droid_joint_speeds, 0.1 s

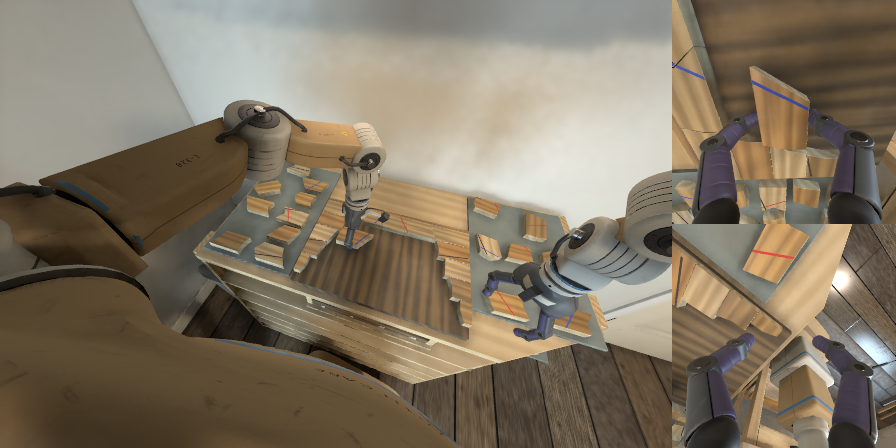R joints 102 27 -112 105 -71 5 -57, 376 -215 129, 0 0 -100, -71 -70 0, 68, tips 0 -43 146, 0 42 147. L joints 85 5 -108 54 -72 6 148, 466 159 52, 0 0 -100, -99 -11 0, 51, tips 0 33 146, 0 -34 146. Torso joints 602. Base. Camera 87 32 606, 56 27 -78, 43 -90 0

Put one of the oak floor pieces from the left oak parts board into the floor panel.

[0.00, 0.00, 0.00, 0.00, 0.00, 0.00, 0.00, 0.46, 0.000, 0.000, 0.000, 0.000, 0.000, 0.000, -0.10, -0.04, -0.04, -0.11, 0.08, -0.02, -0.06, 0.72, 0.000, 0.000, 0.000, 0.000, 0.000, 0.000, 0.000, 0.000, 0.000, 0.00]
